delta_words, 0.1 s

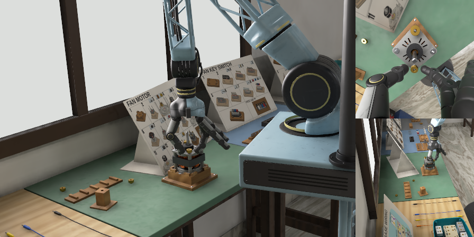R 6 589 1638, 0 100 0, 100 0 4, 30, tips 0 -27 175, 30 124 157, 0 26 178, -30 120 162. Base. Camera 1524, -2 29 96, 100 6 0

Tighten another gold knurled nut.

R right 0 ccw 22 close 1t500500501i500500499m500500500r500505496
